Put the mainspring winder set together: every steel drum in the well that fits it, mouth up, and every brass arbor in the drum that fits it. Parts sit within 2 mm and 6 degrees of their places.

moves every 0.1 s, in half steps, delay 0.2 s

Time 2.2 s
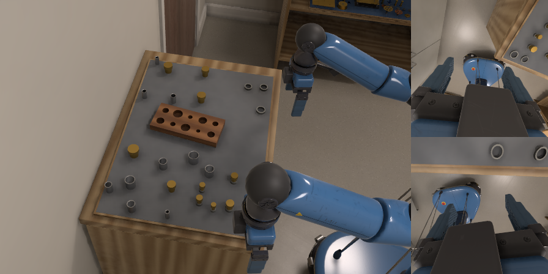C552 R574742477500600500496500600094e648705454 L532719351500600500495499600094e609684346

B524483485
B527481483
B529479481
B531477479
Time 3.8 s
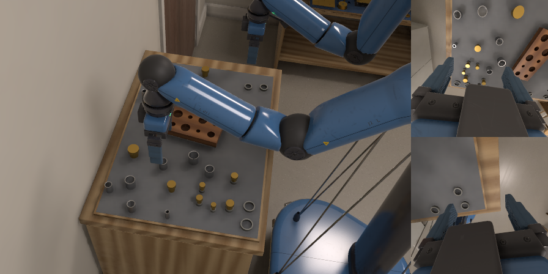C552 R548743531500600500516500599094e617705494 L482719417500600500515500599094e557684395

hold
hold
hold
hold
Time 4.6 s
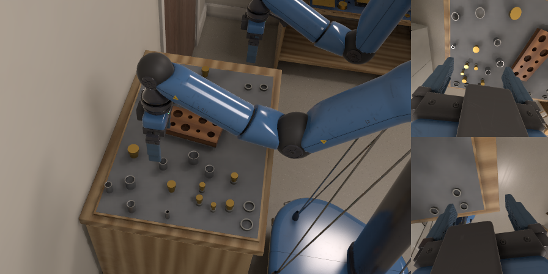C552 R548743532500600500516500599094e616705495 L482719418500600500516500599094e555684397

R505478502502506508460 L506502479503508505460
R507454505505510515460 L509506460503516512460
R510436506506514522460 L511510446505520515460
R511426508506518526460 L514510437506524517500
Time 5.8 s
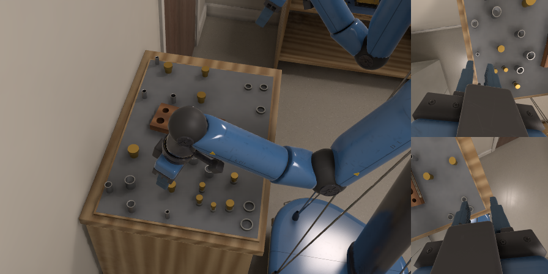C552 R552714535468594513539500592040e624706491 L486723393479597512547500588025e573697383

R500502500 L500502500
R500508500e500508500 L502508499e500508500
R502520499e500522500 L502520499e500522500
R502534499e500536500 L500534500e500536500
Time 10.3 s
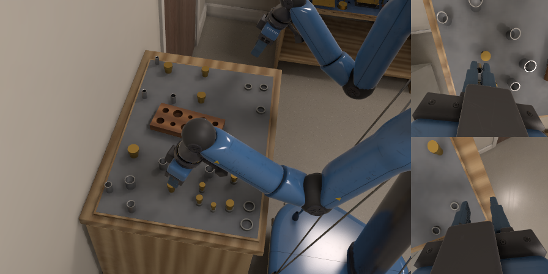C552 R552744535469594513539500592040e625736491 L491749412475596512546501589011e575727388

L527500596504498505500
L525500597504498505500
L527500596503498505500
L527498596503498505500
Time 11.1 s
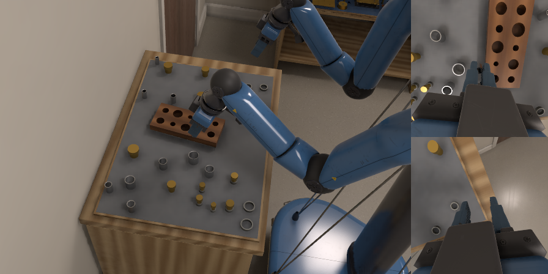C552 R552744535468594513539500592040e625736491 L503749454469594514542500591011e580727403

L508526521502498504500
L504518507
L501506502
hold
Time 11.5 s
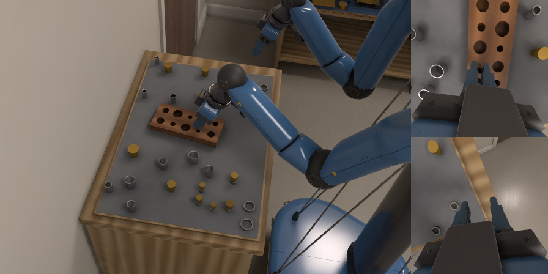C552 R552744535468594513539500592040e625736491 L505754462466593514541501591011e583727406

hold
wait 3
L502504499503500501500
L504508498504500500500
L504508498
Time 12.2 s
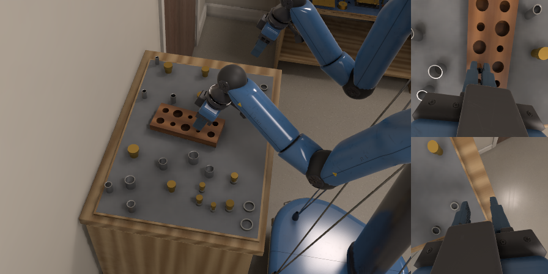C552 R552744535468594513539500592040e625736491 L505754462466593514541501591011e583727406

L504506498
L502504499498500496500
L498504501497498490500
L498506501497488488500
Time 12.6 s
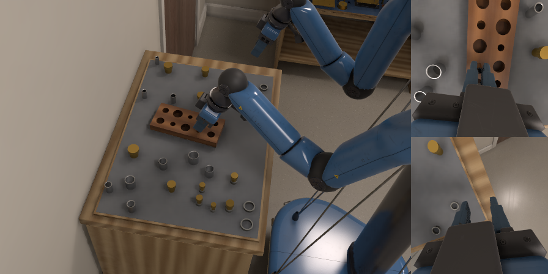C552 R552744535468594513539500592040e625736491 L506756462466593516541499591011e584728405

L498508501496478491500
L500510500496474491500
L500512500497476490500
L500510500498484492500
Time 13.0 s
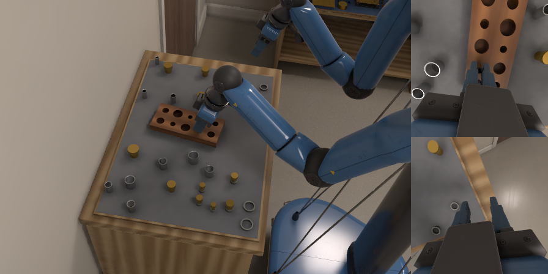C552 R552744535468594513539500592040e625736491 L505757462472595511532499595011e581726407

hold
hold
L500500500500500500514
L500500500500500500506
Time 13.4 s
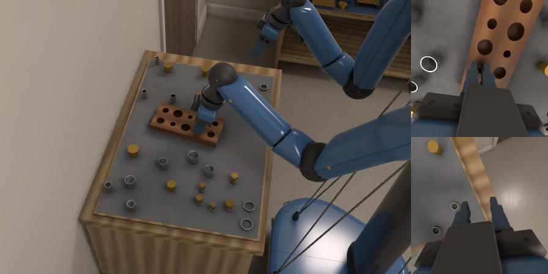C552 R552744535468594513539500592040e625736491 L505759462476597506521499598011e579724409

hold
hold
L499494498
L495472494
L485452487
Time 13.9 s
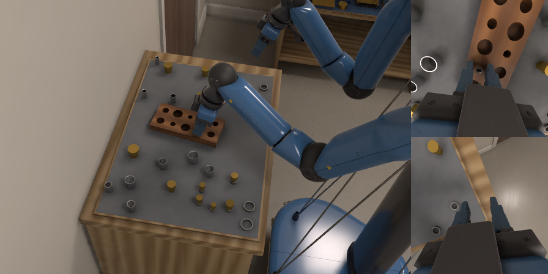C552 R552744535468594513539500592040e625736491 L505759462476597506521499598021e579724409

L459458467
L432478442500498500516
L417492431
L416498430500498500500
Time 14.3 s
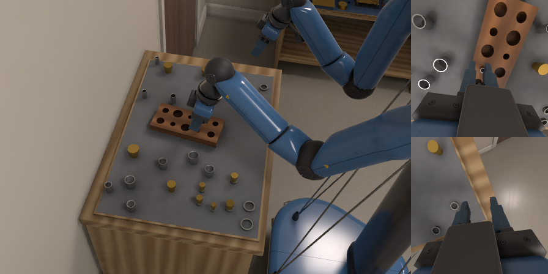C552 R552744535468594513539500592040e625736491 L501752458476597506521499598017e575723409

L416500430
L416498430498496501500
L417498431
L417498431500498500500
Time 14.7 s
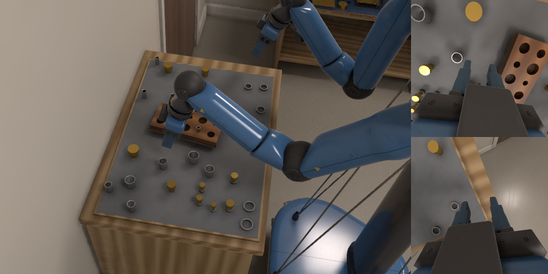C552 R552744535468594513539500592040e625736491 L480751441476597506519499598033e562717404

L416500430500496500500
L416500430
L420502432498498501500
L427506438498498501500
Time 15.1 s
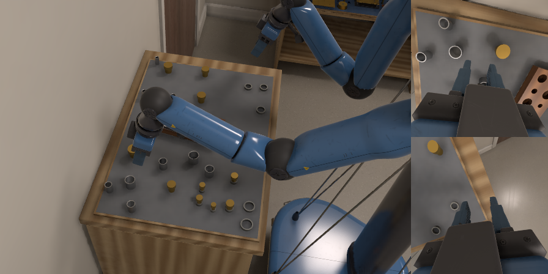C552 R552744535468594513539500592040e625736491 L461751426476597505516499599033e549707399

L444516454
L464524471499498503500
L483516488
L496504497500498500500
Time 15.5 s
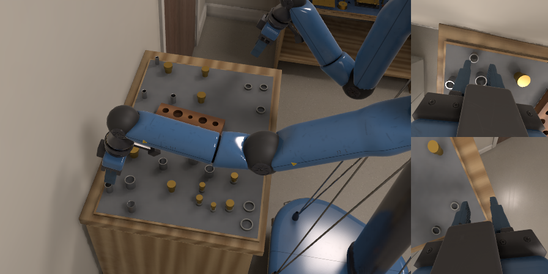C552 R552744535468594513539500592040e625736491 L448753415477597504515500599033e540698396

hold
hold
hold
hold
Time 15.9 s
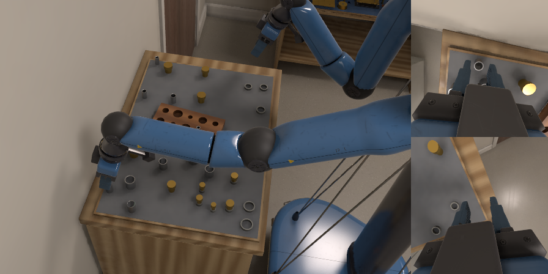C552 R552744535468594513539500592040e625736491 L445755413476597504514500599033e538695395

L500516500
L500530500
L500530500
L500524500
L500514500
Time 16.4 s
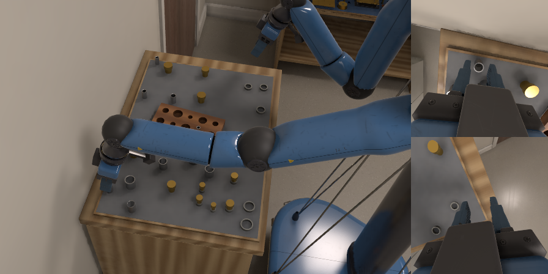C552 R552744535468594513539500592040e625736491 L445759413476597504514500599033e538695396

hold
hold
L500498500500500500479
hold
hold
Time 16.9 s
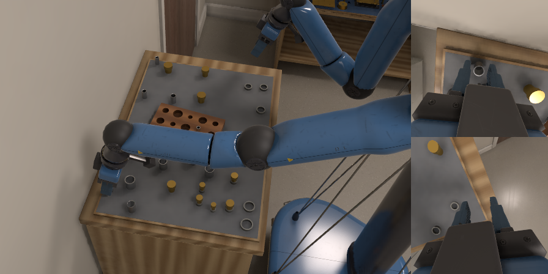C552 R552744535468594513539500592040e625736491 L445762413476597504514500599033e537694396

hold
hold
hold
L502496499
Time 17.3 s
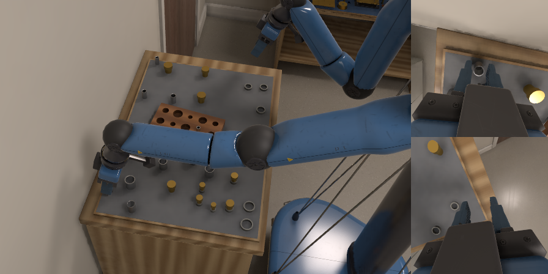C552 R552744535468594513539500592040e625736491 L445762413476597504514500599022e537694396

L503476501
L504454507
L515442531499502503490
L529444555499502503500
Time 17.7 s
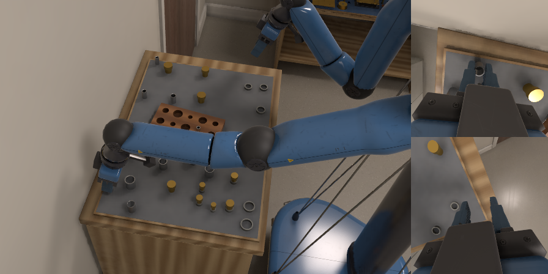C552 R552744535469594513539500592040e625736491 L445760413476597504514500599019e538695396

L538462577500502504500
L544482590
L547494595502502504500
L547498595502502504500
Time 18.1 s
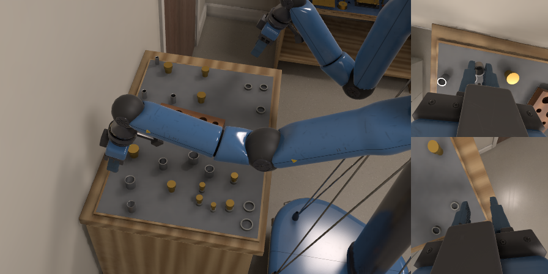C552 R552744535469594513539500592040e625736491 L451749424473596504515500599019e543700400

L547500595502502504500
L547500595500504504500
L548500594500504504500
L547498595503502505500
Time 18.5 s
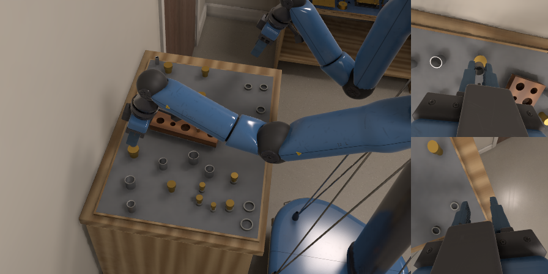C552 R552744535469594513539500592040e625736491 L461748445471596505516500599019e550705409

L547500595503502505500
L546502593502504504500
L541506583502504504500
L535514567500502504500
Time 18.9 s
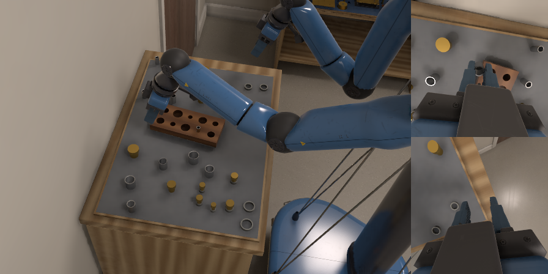C552 R552744535469594513539500592040e625736491 L473749468467594506519500598019e558706421

L524524544500502504500
L511526523502502504500
L504518509
hold
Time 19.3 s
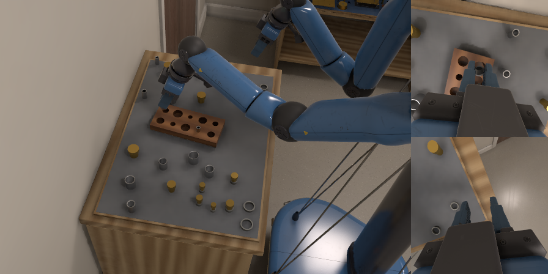C552 R552744535468594513539500592040e625736491 L479752481465593507521501598019e561705425

hold
hold
hold
hold
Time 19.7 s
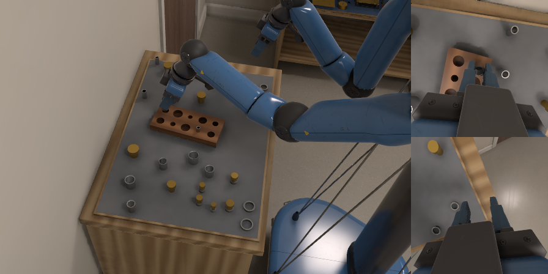C552 R552744535468594513539500592040e625736491 L480754482464593508521500598019e561706425

hold
L502506499
L504510498
L504508500
L504504500
L502504499500500496500
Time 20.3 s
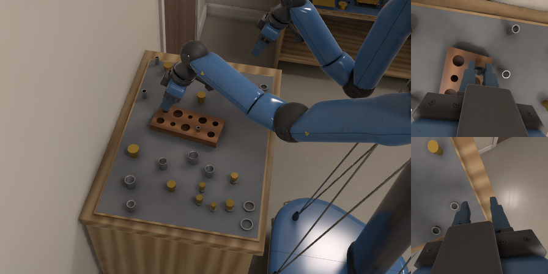C552 R552744535468594513539500592040e625736491 L480755482464593508521500598019e562706425

L500506500500502491500
L498508501499512489500
L498508501497522488500
L500512500497526488500
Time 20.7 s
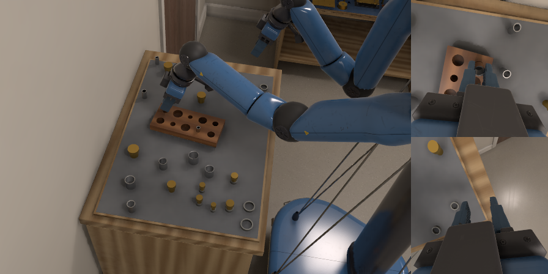C552 R552744535468594513539500592040e625736491 L480757482468594508523499597019e560704425

L500514500497526488500
L500508500496516493500
hold
hold
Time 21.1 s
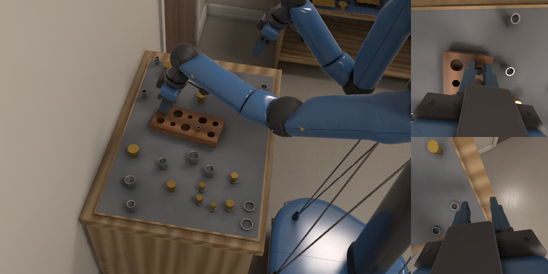C552 R552744535469594513539500592040e625736491 L480759482478597511540499592019e556700426

L500500500500500500514
L500500500500500500506
hold
hold
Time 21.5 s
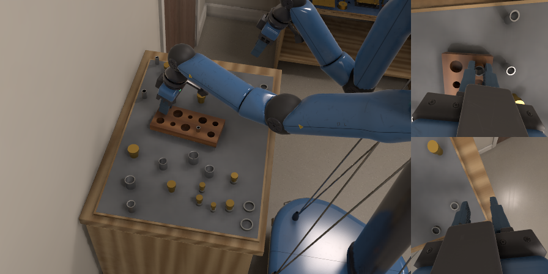C552 R552744535468594513539500592040e625736491 L480759482478597511541499591019e556700426

hold
hold
L502494499
L500472496
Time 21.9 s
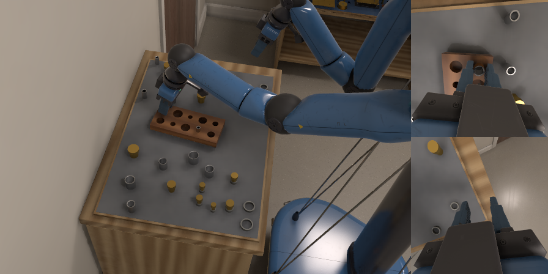C552 R552744535468594513539500592040e625736491 L480759482478597511541499591025e556700426

L497454484
L489460450
L484478417500502500510
L480492401
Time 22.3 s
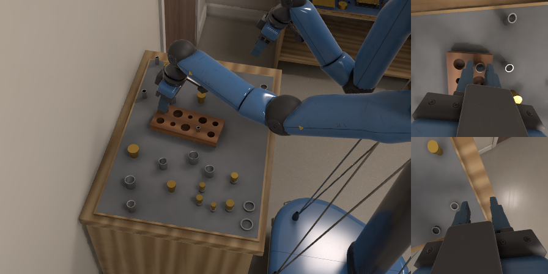C552 R552744535468594513539500592040e625736491 L480754480478597511541499591025e556701425

L478498395500502500500
L478500395499502498500
L478500397499502498500
L479500399498502501500
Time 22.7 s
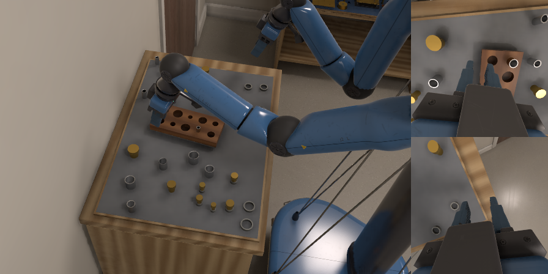C552 R552744535468594513539500592040e625736491 L475751460478597511542499591025e556709414

L481500398498502501500
L479498399500502500500
L478500397500502500500
L478500397498504501500
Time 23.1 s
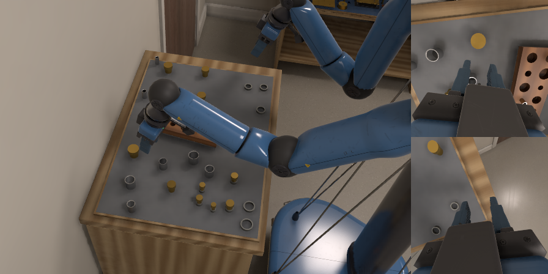C552 R552744535468594513539500592040e625736491 L470751437478597511544500590035e556713403

L481500398
L481504402499502498500
L482508413
L485518434498502501500
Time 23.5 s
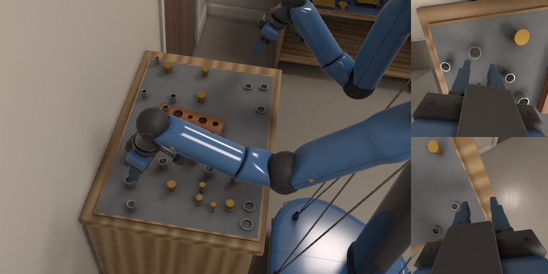C552 R552744535468594513539500592040e625736491 L465751412478597511546500589035e554714390

L492524457
L497516479
L499506494500500500500
L500500500
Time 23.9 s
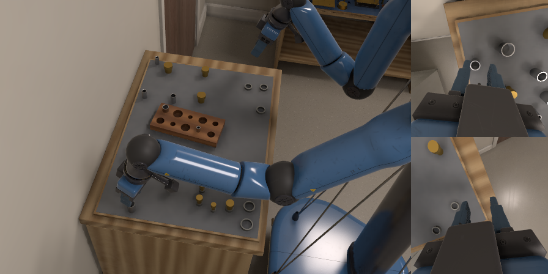C552 R552744535468594513539500592040e625736491 L462755399478597511547500588035e553714386

hold
hold
hold
L500514500
L498528501
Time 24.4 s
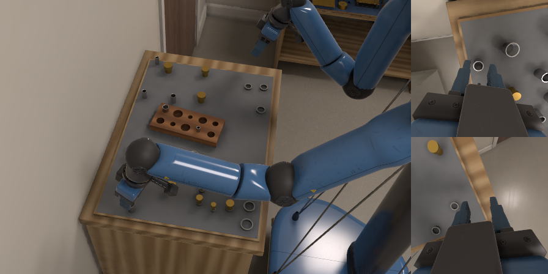C552 R552744535468594513539500592040e625736491 L462756399478597511547500588035e553714386

L500530500
L500524500
L500514500
L500504500
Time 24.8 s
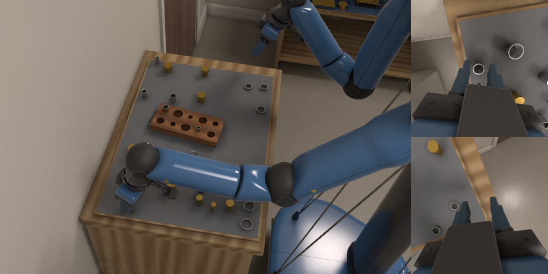C552 R552744535468594513539500592040e625736491 L462760399479597511547500588035e553714386

hold
L502500499500500500479
hold
hold
hold
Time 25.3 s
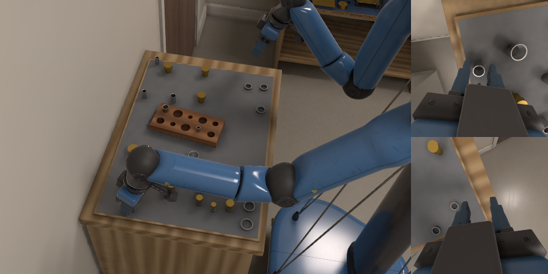C552 R552744535468594513539500592040e625736491 L462762399479597511547500588035e554714386

hold
hold
L500494500
L501474502
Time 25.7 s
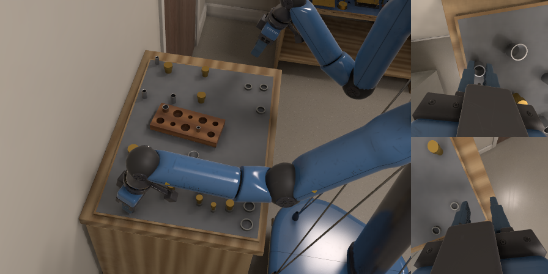C552 R552744535468594513539500592040e625736491 L462762399479597511547500588021e554714386

L506452508500500500490
L525442528501500502500
L544444550501498502500
L559462567501498502500
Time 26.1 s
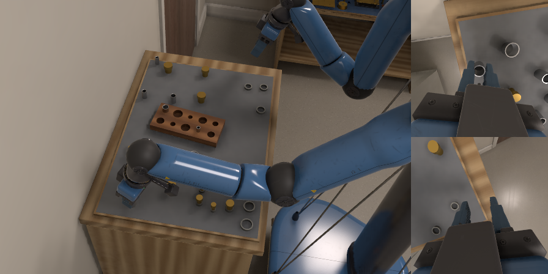C552 R552744535469594513539500592040e625736491 L464753401478597512547500588021e555715387

L567482578502498504500
L570496584502498504500
L573500585504498503500
L572500583504498503500
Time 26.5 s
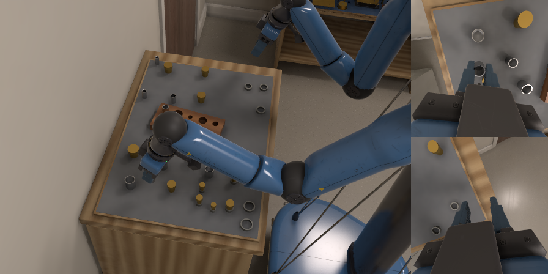C552 R552744535469594513539500592040e625736491 L478748418475596512545501589021e565722393

L571500581502498504500
L572500583502498504500
L572500583502498504500
L572500583504496503500
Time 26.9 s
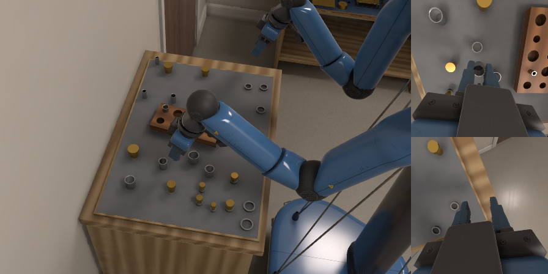C552 R552744535469594513539500592040e625736491 L494748436472595513544501590021e577727398

L568502580504498503500
L562508572502498504500
L552514561502498504500
L535524541504498503500
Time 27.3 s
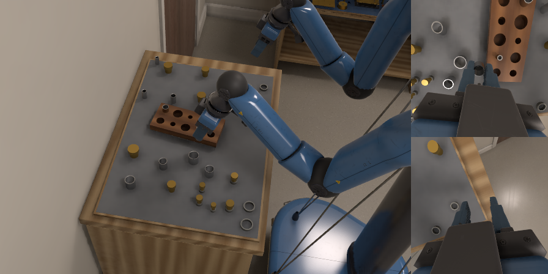C552 R552744535469594513539500592040e625736491 L508749451469594514542501591021e583729401

L519528520
L508518507501500502500
hold
L500500500
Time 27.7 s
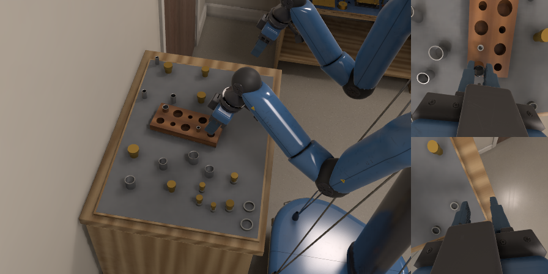C552 R552744535468594513539500592040e625736491 L515754459467593515541500591021e589730402

hold
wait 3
L502504499
L504510498
L504510498
